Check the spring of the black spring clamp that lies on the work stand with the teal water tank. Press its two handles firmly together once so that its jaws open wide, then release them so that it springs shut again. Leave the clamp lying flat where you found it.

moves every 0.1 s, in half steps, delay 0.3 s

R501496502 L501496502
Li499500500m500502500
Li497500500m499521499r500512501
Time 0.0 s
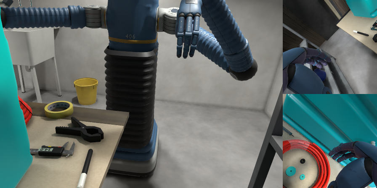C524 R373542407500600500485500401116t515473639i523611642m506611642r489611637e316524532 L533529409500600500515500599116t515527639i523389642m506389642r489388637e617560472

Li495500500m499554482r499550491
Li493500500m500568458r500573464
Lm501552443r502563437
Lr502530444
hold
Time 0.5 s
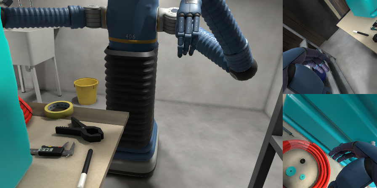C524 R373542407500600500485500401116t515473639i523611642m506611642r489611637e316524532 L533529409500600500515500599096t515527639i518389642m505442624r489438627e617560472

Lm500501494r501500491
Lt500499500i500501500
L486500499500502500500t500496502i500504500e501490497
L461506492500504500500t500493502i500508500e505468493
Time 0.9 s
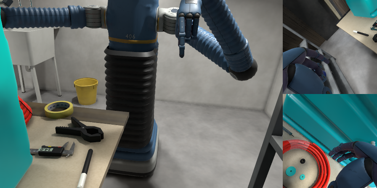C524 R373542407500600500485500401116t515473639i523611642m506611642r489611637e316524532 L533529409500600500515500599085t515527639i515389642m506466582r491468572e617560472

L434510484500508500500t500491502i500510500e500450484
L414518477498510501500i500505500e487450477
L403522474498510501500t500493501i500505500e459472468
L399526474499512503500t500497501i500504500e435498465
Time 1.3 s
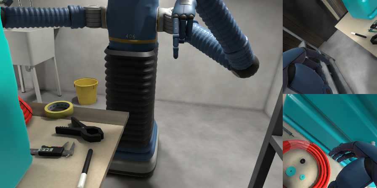C524 R373541407500600500485500401116t515473639i523611642m506611642r489611637e316524532 L525531407501600500518500598075t515521640i515397642m506466581r491469571e618553470

L397530475499512503500t500499500e423514465
L401530475499512503500
L404534476498512501500t500500498
R504494503 L404536476498510501500
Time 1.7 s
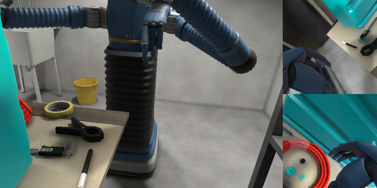C524 R373542406500600500485500401116t515473639i523611642m506611642r489611637e316524532 L503537401500600500526500597065t515514643i515403642m506466581r491469571e606550463

L404538476498510501500
L407542477498512501500
L408546476498512501500e430516486
L409548477499512503500e431516488
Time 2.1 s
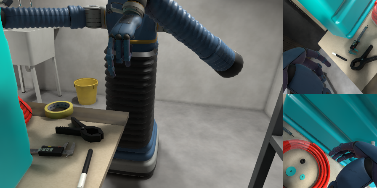C524 R373542407500600500485500401116t515473639i523611642m506611642r489611637e316524532 L482546395501600500534499594065t515514641i515403642m506466581r491469571e590554457

L420542480499510503500
L439536486498508501500
L466522492
L487506498
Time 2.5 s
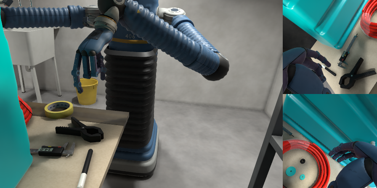C524 R373542407500600500485500401116t515473639i523611642m506611642r489611637e316524532 L463556390500600501542499591065t515514641i515403642m506466581r491469571e576556455

hold
hold
hold
hold
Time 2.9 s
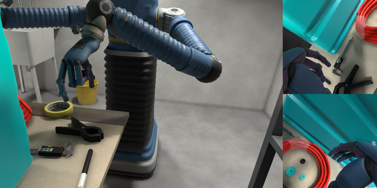C524 R373541407500600500485500401116t515473639i523611642m506611642r489611637e316524532 L458559389500600500543500590065t515514641i515403642m506466581r491469571e572557454

R501496502
L504494503
hold
L504494503
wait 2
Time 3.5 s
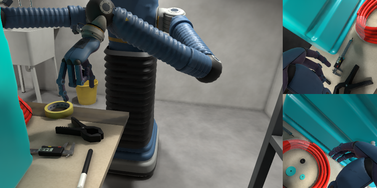C524 R373542407500600500485500401116t515473639i523611642m506611642r489611637e316524532 L458559389500600500543500590065t515514641i515403642m506466581r491469571e572558454

L482510501t500498503i500502500
L464526502t500496501i500505500
L453544501t500493503m500500499r500500499
L456552499t499485503i500513500m501500497r500500496
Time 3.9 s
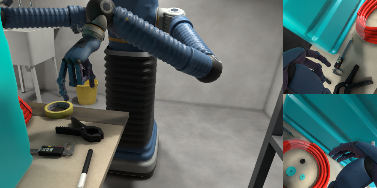C524 R373541407500600500485500401116t515473639i523611642m506611642r489611637e316524532 L457560389500600500543500590065t515514642i515403642m506466581r491469571e571558454

L463560500t500506498i500501500m501500500r500500499
L476564502t500505497i500498500m500500501r500500501e482530508
L486562503t500507498
L492552502t500496499i500499500
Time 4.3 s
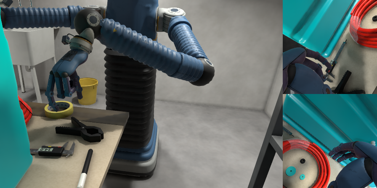C524 R373542407500600500485500401116t515473639i523611642m506611642r489611637e316524532 L447571388500600500543500590050t515505645i515414642m507466579r491469568e564563455

L497540502501500502500t500497499i500499500
L499532503
L501520502t500499499
L501512502
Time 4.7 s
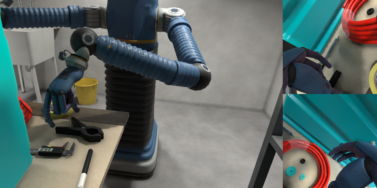C524 R373542407500600500485500401116t515473639i523611642m506611642r489611637e316524532 L445583389500600500543500590058t515510642i515408642m506466580r491468571e563569457

L501506502
hold
hold
hold
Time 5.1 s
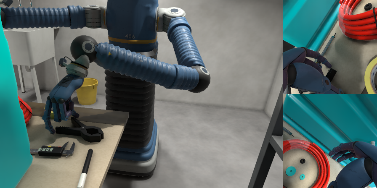C524 R373542407500600500485500401116t515473639i523611642m506611642r489611637e316524532 L444587389500600501543500590058t515510641i515407642m506466580r491468571e563571458

Lt500499500i500504500
Li500505500
Li500505500
Li500505500
Li500505500
Li500505500
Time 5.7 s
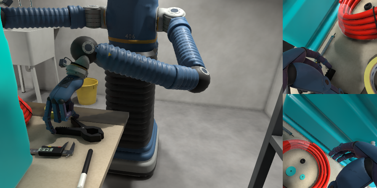C524 R373542407500600500485500401116t515473639i523611642m506611642r489611637e316524532 L444587389500600501543500590055t515510641i515412642m506466580r491468571e563571458

Lt500488503i500510499m500500498r500500498
Lt500476506i501521497m500500496r500500496
L504496503t501465506i502530494
Lt501468505i502530493m500500496r500500496
Lt502470504i502530493m500500496r500499496
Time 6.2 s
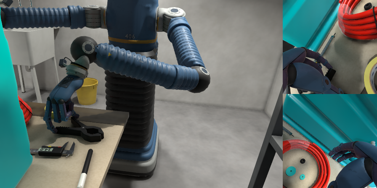C524 R373542407500600500485500401116t515473639i523611642m506611642r489611637e316524532 L444587389500600501543500590052t515508641i515415642m506466579r491468570e563571458

Lt502469503i502530492m501500496
Lt501488500
Lt501486500r500500499
Lm500500499
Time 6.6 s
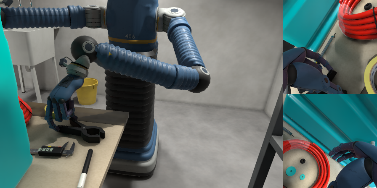C524 R373542407500600500485500401116t515473639i523611642m506611642r489611637e316524532 L445587389500600501543499590038t514498644i515424641m506466574r491468564e563571458

L501498502t501483502i501522493
hold
hold
hold
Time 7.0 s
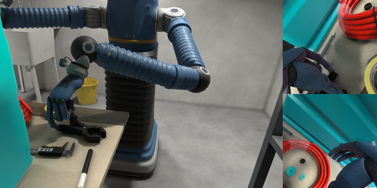C524 R373542407500600500485500401116t515473639i523611642m506611642r489611637e316524532 L445587389500600501543499590037t514499643i516429641m507465573r491468563e563571458

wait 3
Lt500493502i500505500m500500507r500501507
Lt501481503i501516496m500500504r500500504
Lt501469503i502529491m500500499r500499500
Lt501464504i504539488m500500496r500499496
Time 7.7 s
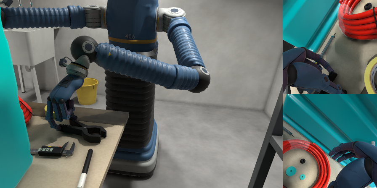C524 R373542407500600500485500401116t515473639i523611642m506611642r489611637e316524532 L445587389500600501543499590037t514499643i515428641m507465573r491468563e563571458

Li504535488m500500496
Lt502469502i504527490m500500496r500499497
Lt502470501i502523491r500499497
Lt500493500m500500497r500499497
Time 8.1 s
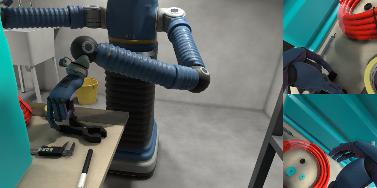C524 R373542407500600500485500401116t515473639i523611642m506611642r489611637e316524532 L444587389500600501543499590031t514495644i515433641m507465574r491467564e563571458

Lt501485500
Lt503474502
Lt503466503i502522492
hold
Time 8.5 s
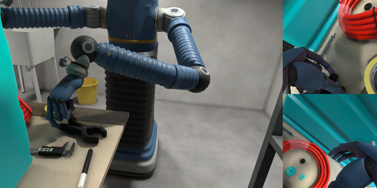C524 R373542407500600500485500401116t515473639i523611642m506611642r489611637e316524532 L444587389500600501543499590031t514495643i516434641m507464571r491466561e563571458

Lt503469502
Lt502473501i502524491
Lt502475500
hold
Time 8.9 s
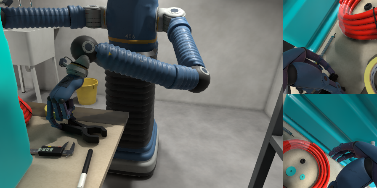C524 R373542407500600500485500401116t515473639i523611642m506611642r489611637e316524532 L445587389500600501543499590025t515489646i516434641m507464571r491466560e563571458

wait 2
Lt500494500i500509498m500502510r500502509
Lt500491500m500502508
Lt500477501i501521493m500501503r500501504
Lt501464501i504537486m500500496r500499496
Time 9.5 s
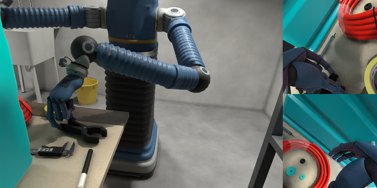C524 R373542407500600500485500401116t515473639i523611642m506611642r489611637e316524532 L445587389500600501543499590026t515490645i516434641m507464571r491466560e563571458

Li504538486r500500496
Lt501466501i503533487m500500496r500499496
Lt501469501i501526489m501500496r500499497
Lt499491501r500499497
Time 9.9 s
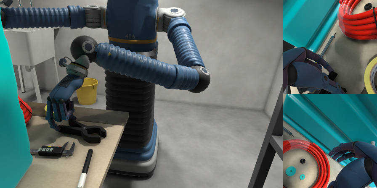C524 R373542407500600500485500401116t515473639i523611642m506611642r489611637e316524532 L444587389500600501543499590027t515490644i517433642m506465575r491467565e563571458

Lt501483500
Lt501483499
Lt501478500i501524490
Lm500500498
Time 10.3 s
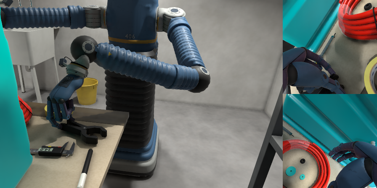C524 R373542407500600500485500401116t515473639i523611642m506611642r489611637e316524532 L444587389500600501543499590025t514490644i517436641m507464573r491467561e563571458

Li502525490
Lt500483500
hold
hold
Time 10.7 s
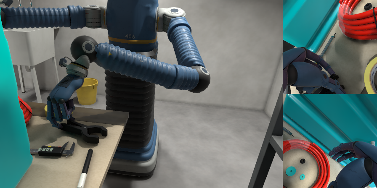C524 R373542407500600500485500401116t515473639i523611642m506611642r489611637e316524532 L444587389500600501543499590022t515487644i515436641m506464572r491467561e563571458

hold
Lt500494501i499502500m500502508r500502509
Lt501481501i500513496m500502505r500501506
Lt501469500i501527489m500501500r500500502
